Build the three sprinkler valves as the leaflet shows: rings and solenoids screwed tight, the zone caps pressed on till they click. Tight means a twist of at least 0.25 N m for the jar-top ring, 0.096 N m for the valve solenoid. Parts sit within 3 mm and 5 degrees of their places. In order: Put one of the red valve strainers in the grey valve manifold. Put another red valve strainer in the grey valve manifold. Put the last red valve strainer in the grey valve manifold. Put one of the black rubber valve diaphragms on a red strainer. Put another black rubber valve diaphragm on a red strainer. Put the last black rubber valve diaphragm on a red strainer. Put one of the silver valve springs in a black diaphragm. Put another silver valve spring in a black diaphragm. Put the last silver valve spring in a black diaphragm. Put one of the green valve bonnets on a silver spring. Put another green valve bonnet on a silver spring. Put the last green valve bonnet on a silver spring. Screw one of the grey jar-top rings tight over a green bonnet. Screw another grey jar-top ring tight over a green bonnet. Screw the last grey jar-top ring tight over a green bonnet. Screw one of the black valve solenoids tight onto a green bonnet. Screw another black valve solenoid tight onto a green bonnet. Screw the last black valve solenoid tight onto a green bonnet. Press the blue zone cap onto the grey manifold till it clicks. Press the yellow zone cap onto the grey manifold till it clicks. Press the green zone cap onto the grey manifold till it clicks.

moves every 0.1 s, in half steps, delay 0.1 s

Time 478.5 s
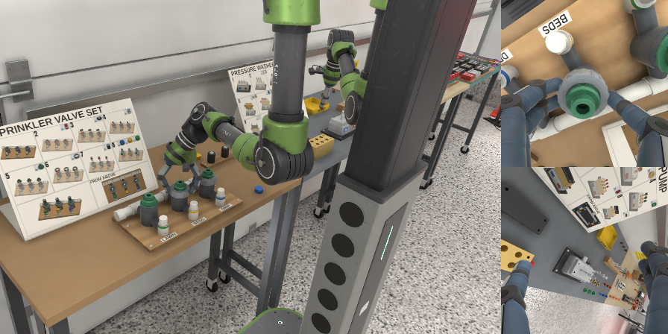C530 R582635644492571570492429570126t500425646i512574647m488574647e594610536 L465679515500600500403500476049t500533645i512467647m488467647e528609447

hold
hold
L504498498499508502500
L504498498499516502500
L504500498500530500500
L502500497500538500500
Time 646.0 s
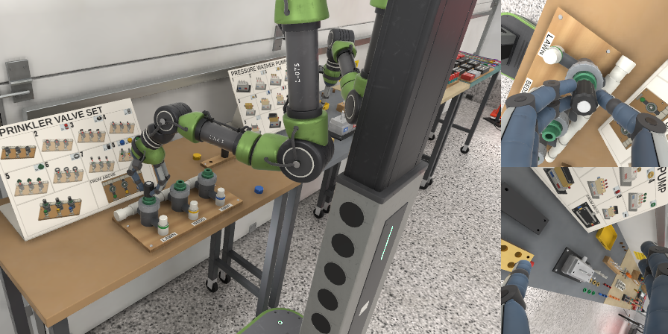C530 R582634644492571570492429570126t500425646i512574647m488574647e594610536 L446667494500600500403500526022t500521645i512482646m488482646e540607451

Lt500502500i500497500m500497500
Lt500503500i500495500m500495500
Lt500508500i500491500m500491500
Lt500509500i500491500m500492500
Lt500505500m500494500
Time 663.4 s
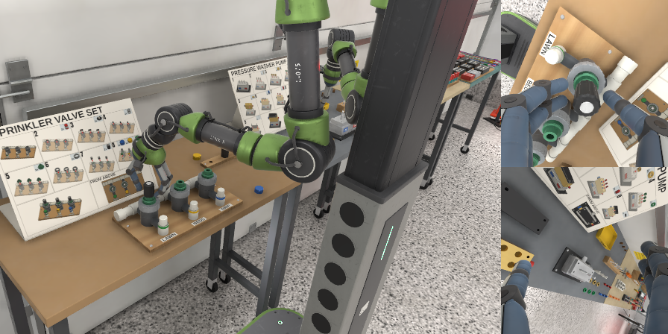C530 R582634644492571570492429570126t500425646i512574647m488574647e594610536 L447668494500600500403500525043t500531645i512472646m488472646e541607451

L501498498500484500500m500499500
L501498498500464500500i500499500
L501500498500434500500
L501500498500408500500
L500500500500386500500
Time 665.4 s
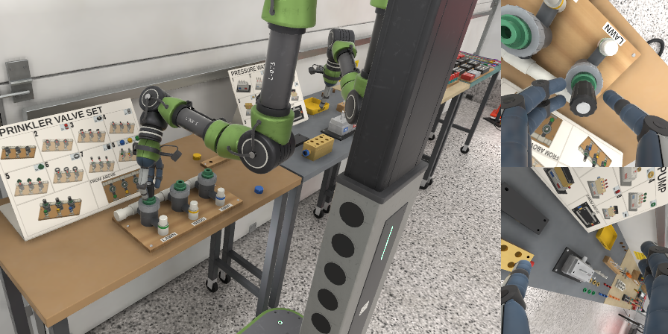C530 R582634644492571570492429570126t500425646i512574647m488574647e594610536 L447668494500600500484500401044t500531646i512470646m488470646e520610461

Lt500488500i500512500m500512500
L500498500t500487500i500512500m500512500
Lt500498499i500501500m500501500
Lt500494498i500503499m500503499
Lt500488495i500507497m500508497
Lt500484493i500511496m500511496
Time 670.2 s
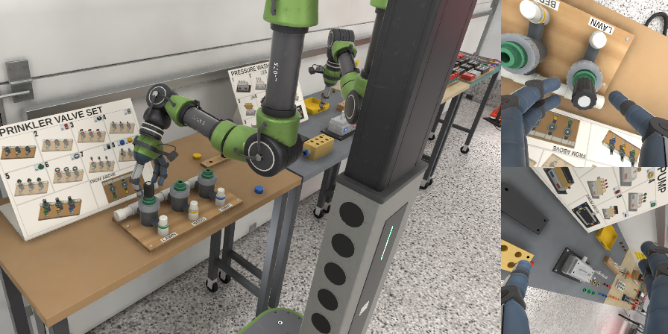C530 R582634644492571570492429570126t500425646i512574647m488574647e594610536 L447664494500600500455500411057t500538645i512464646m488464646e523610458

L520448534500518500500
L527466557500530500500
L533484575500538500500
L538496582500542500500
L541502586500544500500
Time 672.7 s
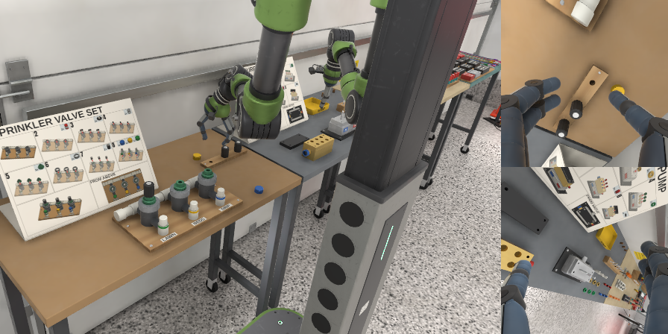C530 R582634644492571570492430571126t500425646i512574647m488574647e594610536 L487668582500600500405500532057t500538645i512464646m488464646e515605491

L531540571501530498500
L524542558501526498500
L519542543503520499500
L515536534503516499500
L512530523503512499500
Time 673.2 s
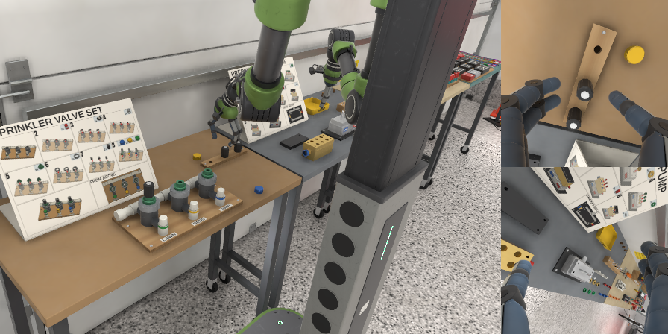C530 R582634644492571570492430571126t500425646i512574647m488574647e594610536 L493676597500600499414500551057t500538645i512464646m488464646e515600504

L511522518503510499500
hold
L502506504
L500502500500502500500
hold
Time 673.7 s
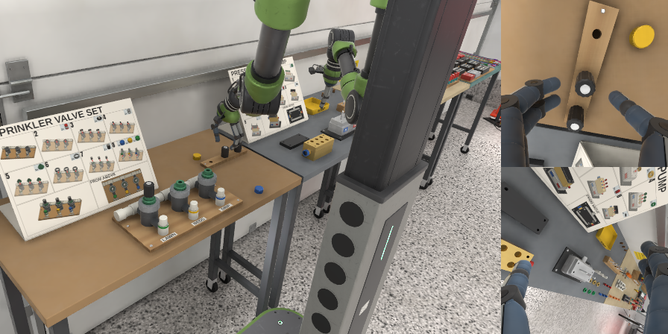C530 R582634644492571570492430571126t500425646i512574647m488574647e594610536 L495681601500600500418500557057t500538645i512464646m488464646e515598508

L499498497
hold
L499502497t500495500i500505500m500505500
L499512497
L499524497t500495500
L498532499t500499500i500501500m500501500
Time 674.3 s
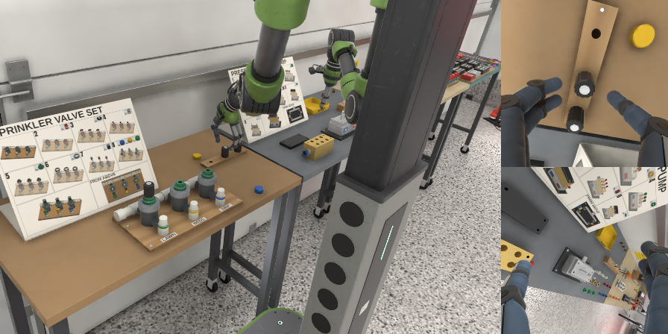C530 R582634644492571570492430571126t500425646i512574647m488574647e594610536 L495682601500600500418500557051t500535645i512467646m488467646e515597509

L498534499t500496500i500503500m500503500
L499530497t500498500i500502500m500502500
L499526497t500497500m500502500
L499518497t500499500i500499500m500500501
L500512496i500501500m500501500
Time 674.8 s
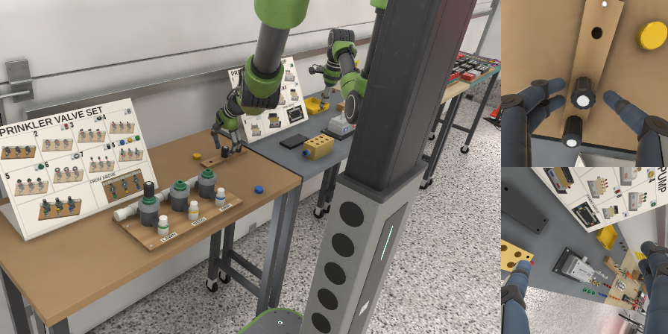C530 R582634644492571570492430571126t500425646i512574647m488574647e594610536 L495688601500600500418500557045t500531645i512470646m488470646e515595513

L500506496
hold
hold
hold
Lt500496500i500504500m500504500
Lt500488500i500512500m500512500
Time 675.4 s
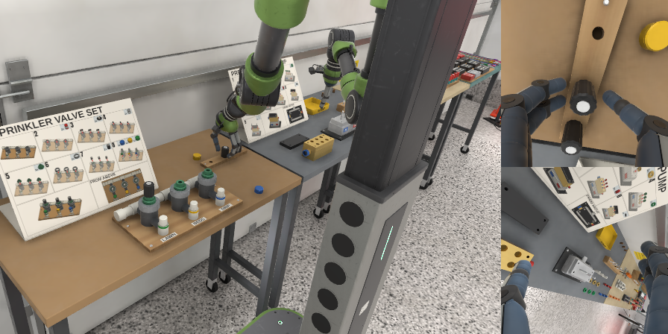C530 R582634644492571570492430571126t500425646i512574647m488574647e594610536 L495690601500600500418500557043t500530645i512470646m488471646e515594514

L501498498
Lt500497500i500502500m500502500
Lt500494498i500504499m500504499
Lt500492497i500506498m500506498
Lt500491497m500508498
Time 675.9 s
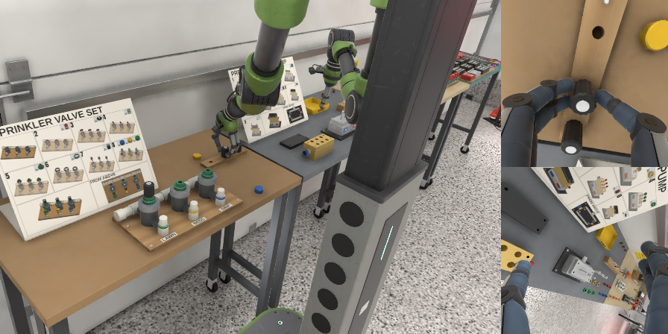C530 R582634644492571570492430571126t500425646i512574647m488574647e594610536 L495690601500600500418500557025t500521645i512479646m488479646e515594514

Lt500493498
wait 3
L499498497
hold
L499496497
hold
hold
L499498497
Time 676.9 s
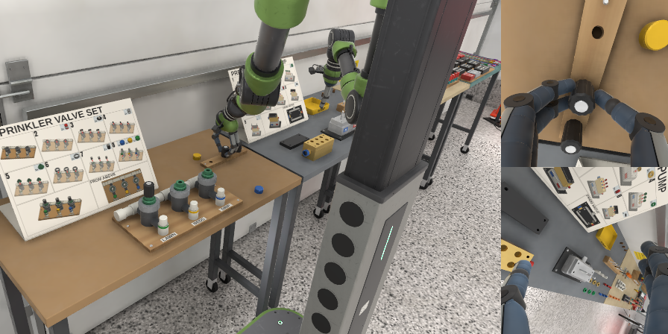C530 R582634644492571570492430571126t500425646i512574647m488574647e594610536 L495690601500600500418500557021t500519645i512481646m488480646e515594514

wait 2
L499486497
L499472497
L500454496
L500440493500498500500
L497428482500492500500
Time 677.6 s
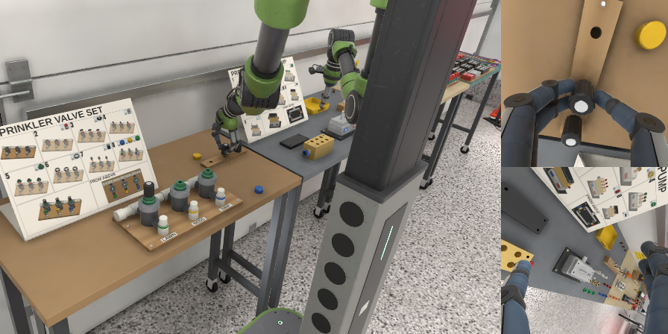C530 R582634644492571570492430571126t500425646i512574647m488574647e594610536 L495687601500600500418500557021t500519645i512481646m488480646e515596512

L489424466500482500500
L481428445500472500500
L474436429499464502500
L470444420497460501500
L469450418497458501500
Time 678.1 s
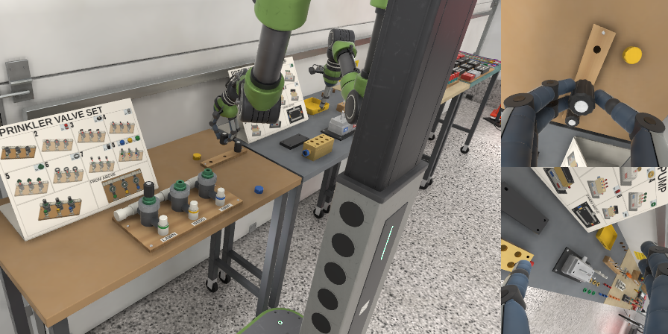C530 R582634644492571570492430571126t500425646i512574647m488574647e594610536 L492673594500600501411500546021t500519645i512481646m488480646e515602500

L468458415500456500500
L469466413500456500500
L472478412499456502500
L472484412497456501500
L472490412497456501500
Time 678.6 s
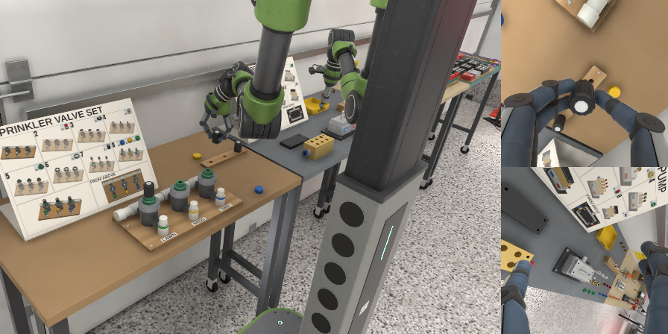C530 R582634644492571570492430571126t500425646i512574647m488574647e594610536 L486664577500600501401500517021t500519645i512481646m488480646e515606488

L469490413498456499500
L469490413500456500500
L471488414500456500500
L473488415500456500500
L473488415498456499500
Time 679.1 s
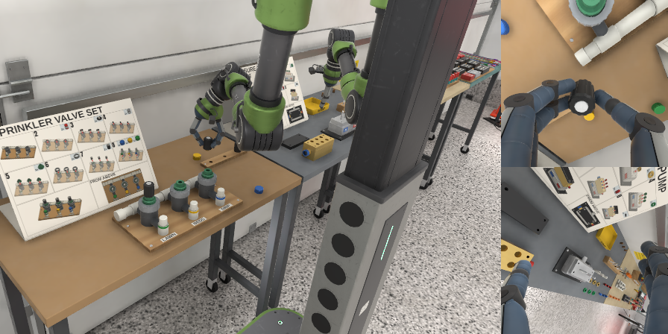C530 R582634644492571570492430571126t500425646i512574647m488574647e594610536 L480662560500600500401500486021t500519645i512481646m488480646e515609477

L471490414497456501500
L470490411497456501500
L471490414499456502500
L471490414500456500500
L471494414501456498500
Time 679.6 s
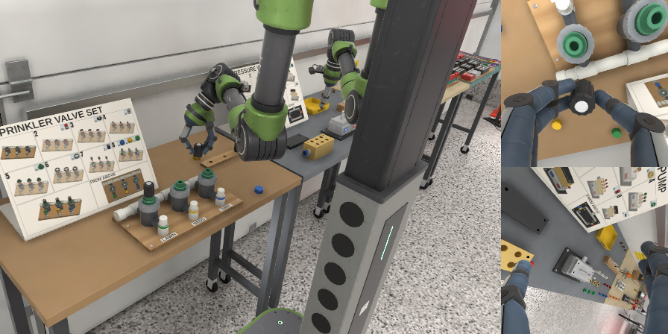C530 R582634644492571570492429571126t500425646i512574647m488574647e594610536 L474660543500600500410500456021t500519645i512481646m488480646e517610468

L473500415501458498500
L477504420501460498500
L480504426501462498500
L483504433501464498500
L487504439501468498500
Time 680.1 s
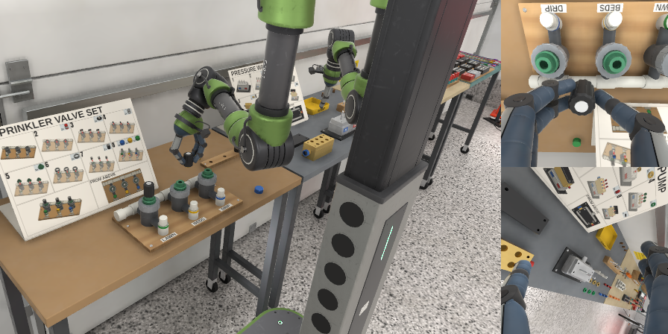C530 R582634644492571570492429570126t500425646i512574647m488574647e594610536 L468660526501600501427502432021t500519645i512481646m488480646e519610460

L487504446501472498500
L489502455501478498500
L490502465501482498500
L493502473500486500500
L496500484
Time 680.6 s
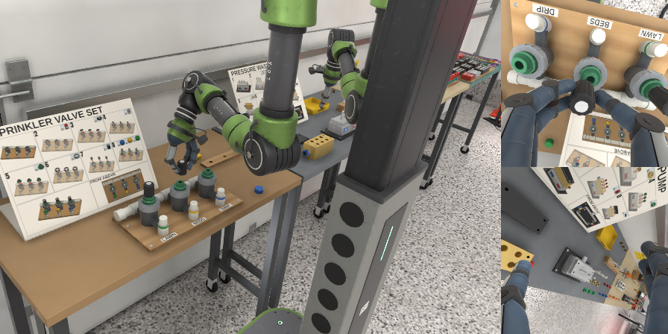C530 R582634644492571570492429570126t500425646i512574647m488574647e594610536 L465661516502600503441504419021t500519645i512481646m488480646e522610457

hold
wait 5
L501500498
hold
hold
hold
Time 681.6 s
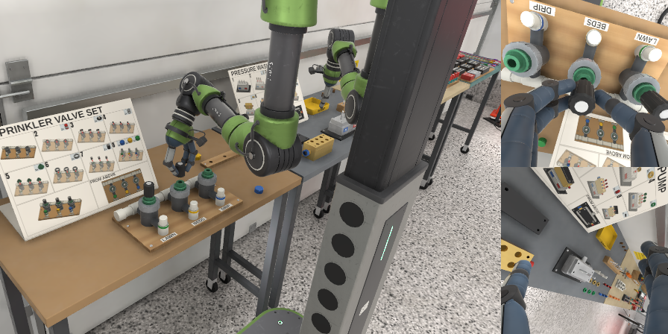C530 R582634644492571570492429570126t500425646i512574647m488574647e594610536 L465662514502600503444503417021t500519645i512481646m488480646e522610456

L504504498502494501500
L504508498502490501500
L504512498500488500500
L502512497500490500500
L501510498
L501508498
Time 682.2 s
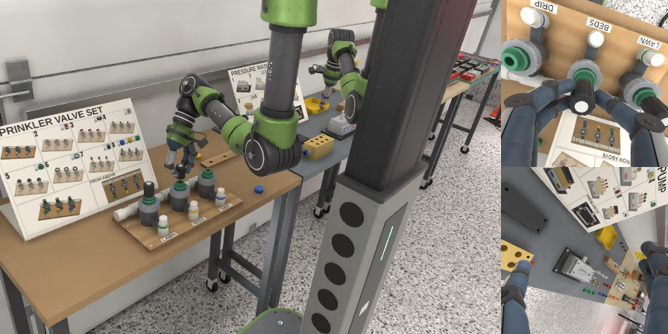C530 R582634644492571570492429570126t500425646i512574647m488574647e594610536 L465663514502600503449503414021t500519645i512481646m488480646e522610457

hold
hold
hold
hold
L501500498t500495499i500505499m500508498
L499504497
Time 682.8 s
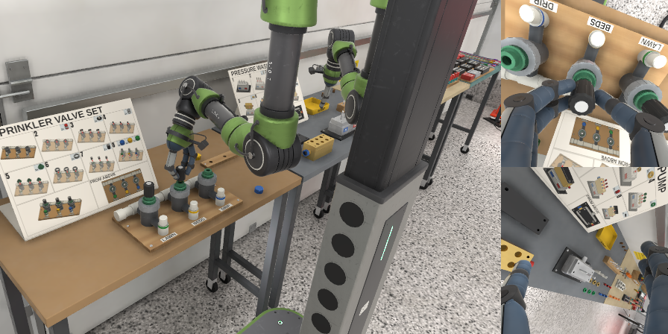C530 R582634644492571570492429570126t500425646i512574647m488574647e594610536 L465664514501600503450504413021t500519645i512481646m488480646e522610457

L499506497
L501506498
L501506498
hold
hold
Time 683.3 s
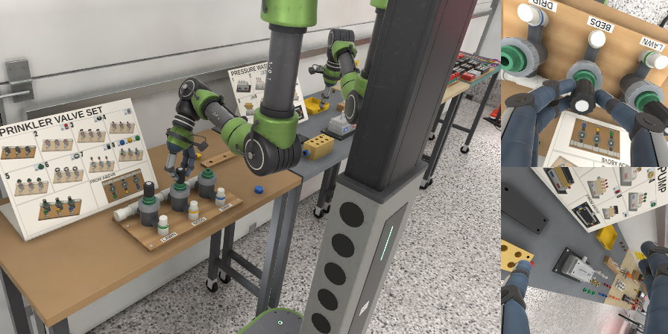C530 R582634644492571570492430571126t500425646i512574647m488574647e594610536 L465666514502600503450503413021t500519645i512482646m488481646e522610457

hold
L499500497500506500500
L499500497500516500500
L499502497500528500500
L499502497500538500500
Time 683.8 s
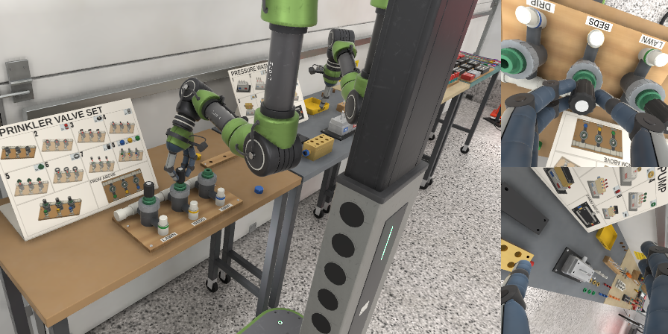C530 R582634644492571570492430571126t500425646i512574647m488574647e594610536 L465666514502600503444503417021t500519645i512482646m488481646e523610456

L498502499500544500500
L498502499500548500500
L499502497500548500500
L499500497500548500500
L499500497502548501500
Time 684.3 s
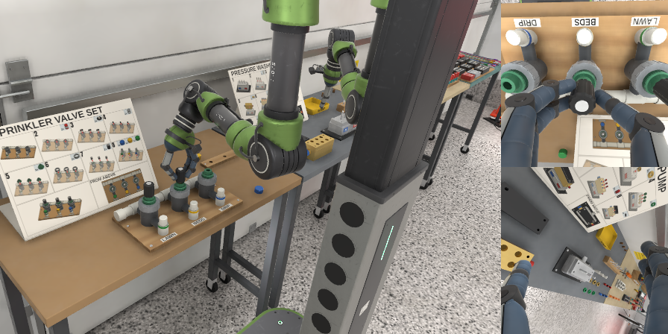C530 R582634644492571570492429570126t500425646i512574647m488574647e594610536 L465666514503600502423503436021t500519645i512482646m488481646e525609453

L499500497502550501500
L499500497500550500500
L499500497500548500500
L498500499500548500500
L499500497500548500500
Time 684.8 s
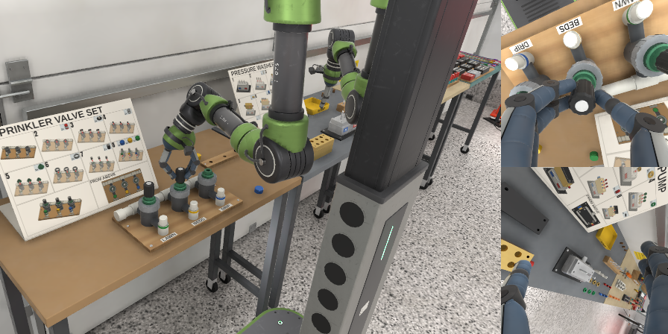C530 R582634644492571570492429571126t500425646i512574647m488574647e594610536 L465666514503600501406503466021t500519645i512482646m488481646e528608449

L499500497502548501500
L499500497502548501500
L499500497500548500500
L499500497500548500500
L499500497500548500500
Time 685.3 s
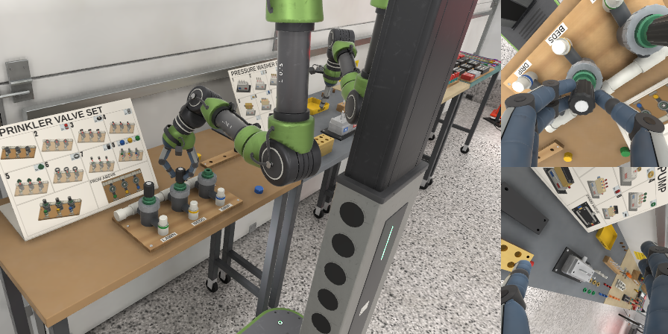C530 R582634644492571570492429570126t500425646i512574647m488574647e594610536 L464666514504600500400504500021t500519645i512481646m488481647e531608445

L501500498502548501500
L501500498502548501500
L499500497501548498500
L499500497501548498500
L499500497500546500500
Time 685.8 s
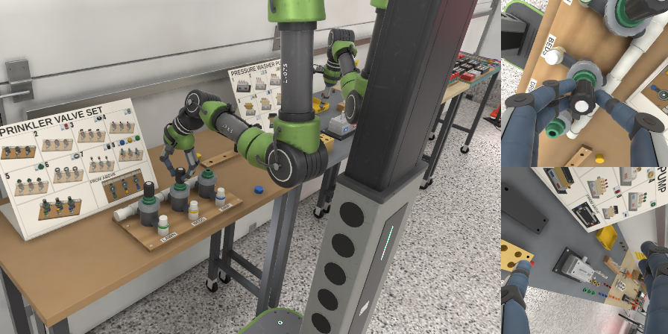C530 R582634644492571570492429570126t500425646i512574647m488574647e594610536 L464666515504600499406504533021t500519645i512482646m488481647e534607443

L501500498500540500500
L499500497500532500500
L499500497502520501500
hold
L500500496500504500500
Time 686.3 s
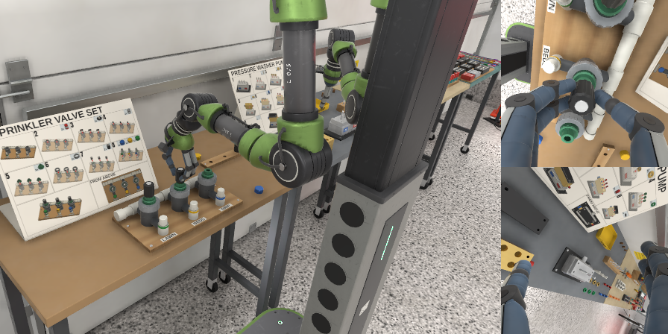C530 R582634644492571570492429571126t500425646i512574647m488574647e594610536 L464666515503600498416503554021t500519645i512482646m488481647e536606443

hold
hold
hold
L502502497502500504500t500497499i500502499m500504499
L502502497504498505500t500501500i500501500m500501500
L502502497504484505500t500502500i500498500m500498500
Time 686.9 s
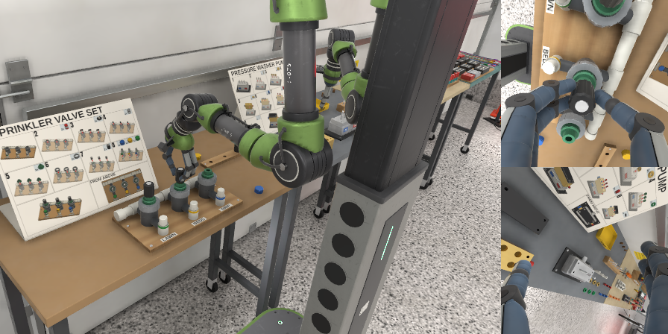C530 R582634644492571570492430571126t500425646i512574647m488574647e594610536 L464666515502600498417503555021t500519645i512482646m488481647e537606443

L500502496502464504500t500503500i500497500m500497500
L501502498500434500500t500503500i500495500m500496500
L501500498500408500500t500508500i500492500m500492500
L500498500500386500500t500508500i500492500m500492500
L500498500499372502500i500494500
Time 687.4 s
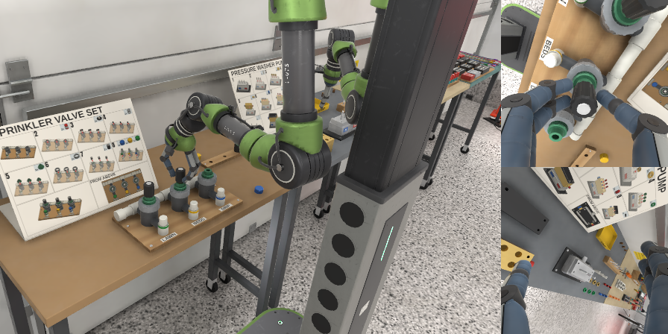C530 R582634644492571570492429570126t500425646i512574647m488574647e594610536 L465666514501600500404501528031t500525645i512477646m488476647e535606442

L499498502499364502500
L497498501499364502500
L498498499499374502500i500499500
L500498500497390501500
L501498498497416501500
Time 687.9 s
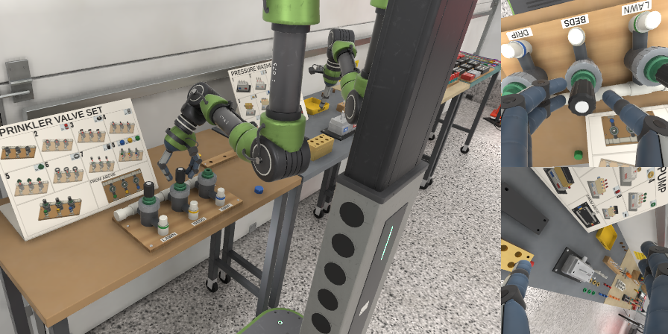C530 R582634644492571570492429570126t500425646i512574647m488574647e594610536 L464666515500600502419501441043t500531645i512471646m488470647e525609451

L501498498498438499500
L502498497498464499500
hold
hold
hold
